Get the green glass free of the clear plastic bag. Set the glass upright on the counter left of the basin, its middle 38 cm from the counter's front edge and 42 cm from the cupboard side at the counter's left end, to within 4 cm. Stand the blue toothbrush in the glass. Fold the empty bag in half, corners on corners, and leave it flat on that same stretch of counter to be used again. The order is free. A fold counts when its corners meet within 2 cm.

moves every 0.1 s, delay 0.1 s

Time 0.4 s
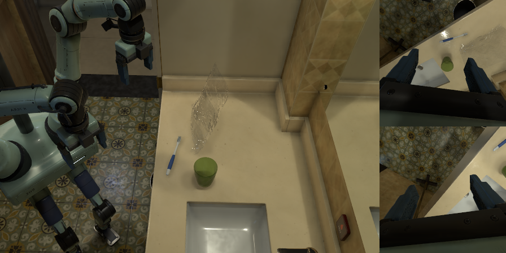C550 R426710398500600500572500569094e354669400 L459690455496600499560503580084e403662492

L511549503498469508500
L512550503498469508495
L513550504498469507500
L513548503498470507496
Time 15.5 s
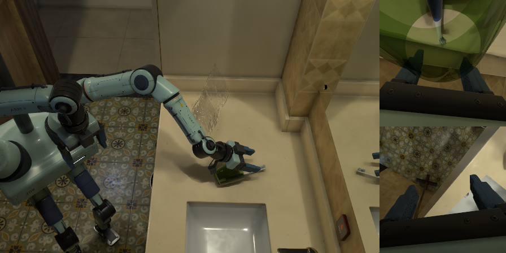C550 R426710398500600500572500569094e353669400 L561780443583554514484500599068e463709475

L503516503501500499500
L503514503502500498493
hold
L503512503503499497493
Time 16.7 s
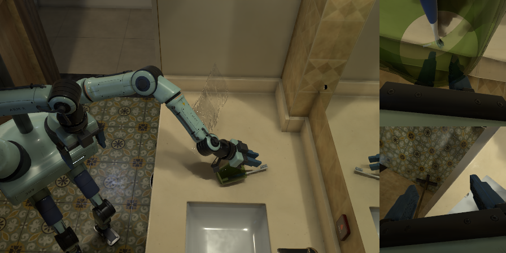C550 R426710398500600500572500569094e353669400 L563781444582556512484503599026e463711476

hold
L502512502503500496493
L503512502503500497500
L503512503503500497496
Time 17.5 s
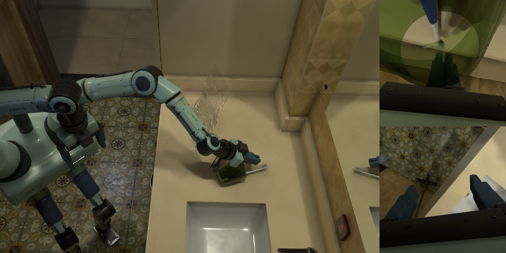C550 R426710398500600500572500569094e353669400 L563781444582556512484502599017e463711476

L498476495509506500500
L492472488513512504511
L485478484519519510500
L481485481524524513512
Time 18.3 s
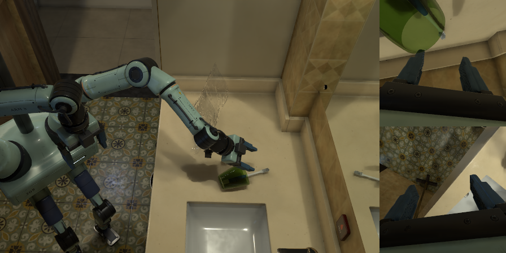C550 R426710398500600500572500569094e354669400 L555770436573568506529462588065e459701477

L482496490525535514500
L483499493525537514509
L485500496524538513500
L486502498523540512509
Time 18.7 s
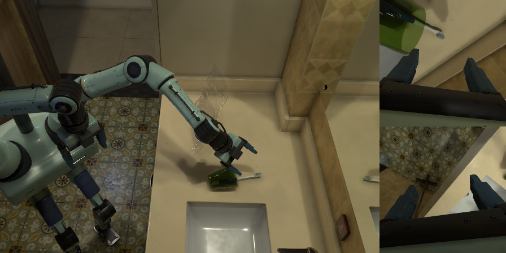C550 R426710398500600500572500569094e354669400 L548768432561580500568449553083e458700479

L487502500521541511500e505507512
L486504501520542511500e506510512
L487503501519543510500
L486504502517544510500
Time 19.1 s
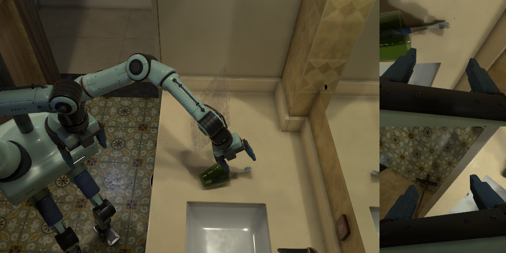C550 R426710398500600500572500569094e354669400 L543768432547588494588453500091e460702483

L487505503515545509503
L487506505514545508500
L488508506512546508500
L488508506511546508500
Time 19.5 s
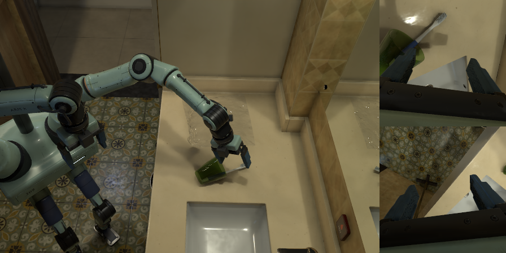C550 R426710398500600500572500569094e354669400 L538769433532594489577468445094e462706485

L489507506510546508500
L489506507509544507500
L493504505506531505500
L496502503
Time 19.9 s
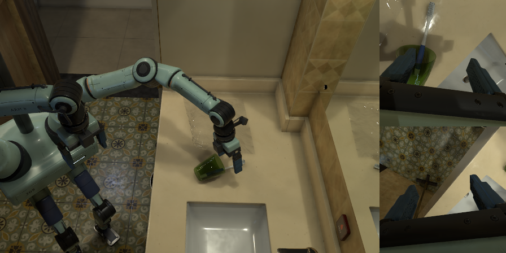C550 R426710398500600500572500569094e354669400 L535771435517598488544481412094e464710485

hold
hold
hold
L500500500
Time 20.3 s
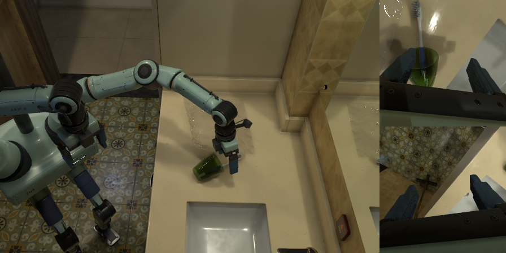C550 R426710398500600500572500569094e354669400 L534772435513598488532484406094e464712485

hold
hold
hold
hold
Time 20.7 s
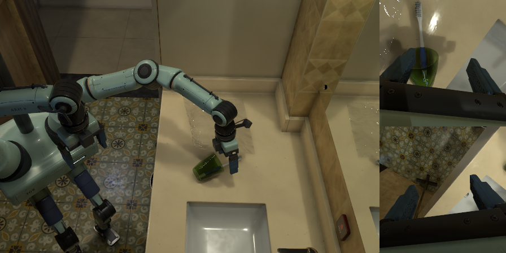C550 R426710398500600500572500569094e354669400 L534772435513598488532484406094e464711485

hold
hold
L488499504502496505500
L475499507504493510500e499497504
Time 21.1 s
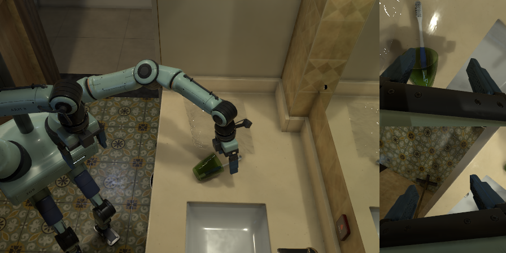C550 R426710398500600500572500569094e354669400 L533772435513598488532484407094e464711485

L466498509505490514500e498495504
L466499508505490515500e499497503
L472504506504491513500
L480512505503494509500
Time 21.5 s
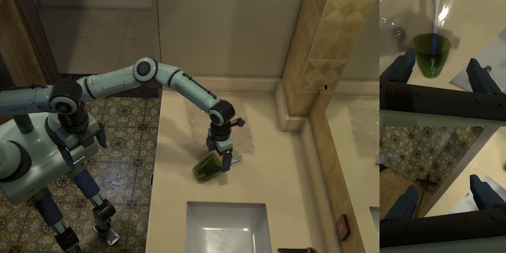C550 R426710398500600500572500569094e354669400 L522771438498600494544496410094e463710486

L489521503502496505500
L495527501
L497531499
L496532499
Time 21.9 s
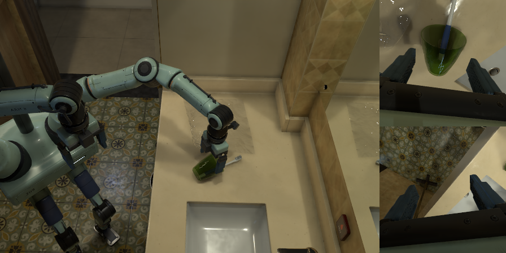C550 R426710398500600500572500569094e354669400 L518779439492600496549500413094e464712487

L496532499
L496529500
L498520499
L499509500
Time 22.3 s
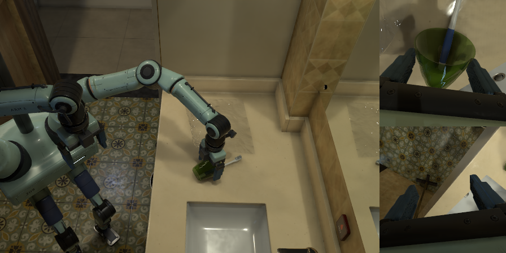C550 R426710398500600500572500569094e354669400 L517790439492600496549501413094e466716488

L500502500
hold
hold
L500500500500500500460
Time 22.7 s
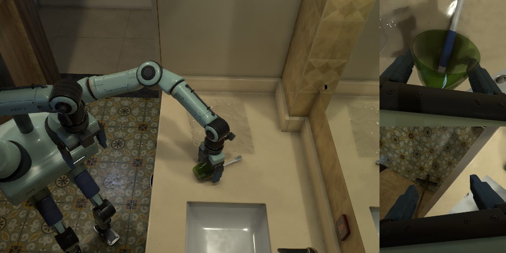C550 R426710398500600500572500569094e354669400 L517791439492600496549500413094e466716488

L500500500500500500460
L500500500500500500460
L500500500500500500490
L500500500500500500490
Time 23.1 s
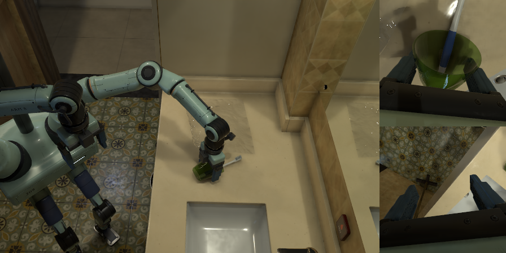C550 R426710398500600500572500569094e354669400 L517791439492600496549500413083e466716488

L500500500500500500490
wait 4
L500487500
L501474500500501499500
L506470499501502494500
L510478499503503489500
L515489499504504484500
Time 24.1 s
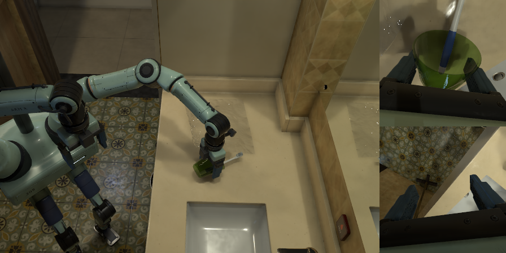C550 R426710398500600500572500569094e354669400 L518784439496600497547499412083e464711488

L519494500505504482500e494487501
L521497500505504480500
L522497500505504479500
L521497500506505479500
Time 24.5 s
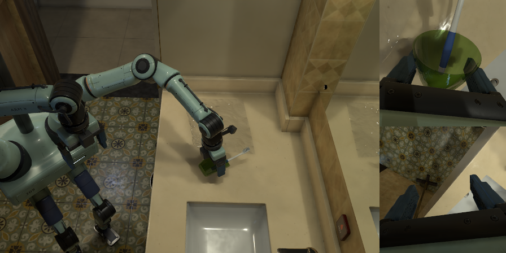C550 R426710398500600500572500569094e354669400 L524782439515599502543496410083e462707488

L521496500506505480500
L520496499506505480500
L519495499505505479500
L518496500505505479500
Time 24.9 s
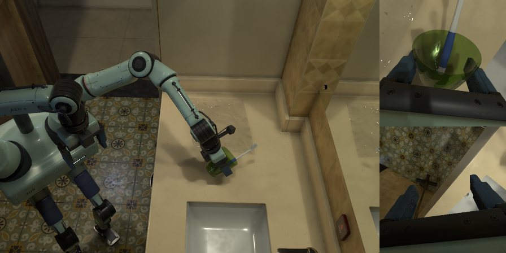C550 R426710398500600500572500569094e354669400 L532781439543590508535492407083e460702486

L519496501505504480500
L521496502506504480500
L523495502506504480500
L525496503507504480500e504508495
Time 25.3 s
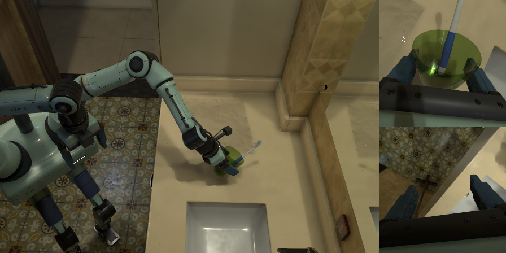C550 R426710398500600500572500569094e354669400 L539779439564576511528491404083e459701484

L527496504507503480500
L531497506508503480500
L534496507508503479500
L534496509508502479500
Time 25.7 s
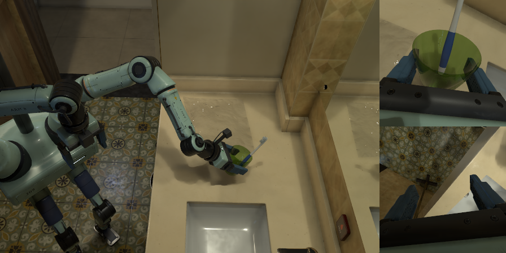C550 R426710398500600500572500569094e354669400 L549778441581557514522494403083e462706481

L533496510508502479500
L532497510508502480500
L530497508508502481500
L520498504506502487500
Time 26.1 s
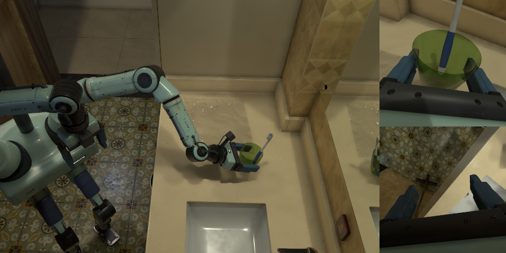C550 R426710398500600500572500569094e354669400 L560777444592536516519498402083e464713479

L510499502503501493500
hold
hold
L500499501
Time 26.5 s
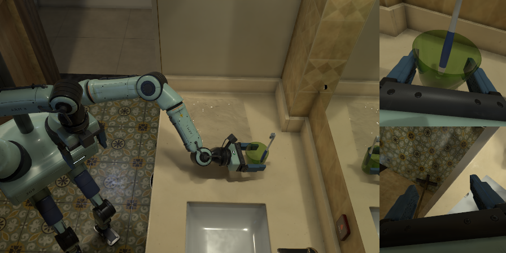C550 R426710398500600500572500569094e354669400 L565777445596524516517501401083e466718477

hold
hold
L499506502
L499512504
L499516504e504512503
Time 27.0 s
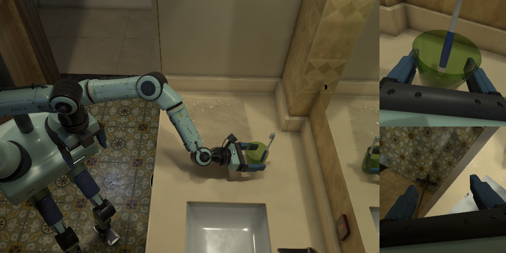C550 R426710398500600500572500569094e354669400 L565779445596524516517501401083e466719477

L500514503
hold
L499504500
L499504500
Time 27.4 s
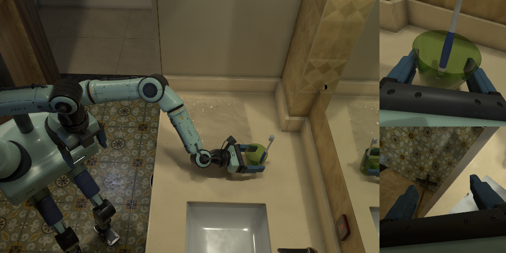C550 R426710398500600500572500569094e354669400 L565781446596524517517500401083e467721478

hold
hold
L499505500500500500514
hold
hold
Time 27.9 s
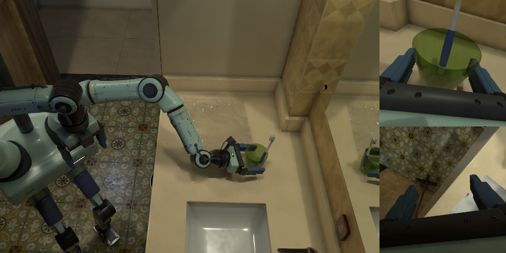C550 R426710398500600500572500569094e354669400 L565783446596524517517500401094e467722478

hold
L490497498
L472494495
L457490494500500501500
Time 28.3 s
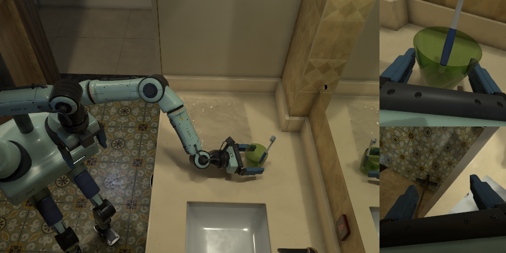C550 R426710398500600500572500569094e354669400 L563782446596524517517500401094e467722478

L450487495499499501500
L455486501496496503500
L465486509491491507500e489472510
L475485519487486511500
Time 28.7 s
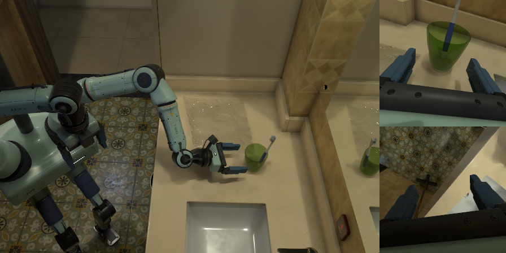C550 R426710398500600500572500569094e354669400 L545777445594528519521497402094e463709480

L482484526483482514500
L485484529481481516500
L487484530480480517500
L488485530480480516500
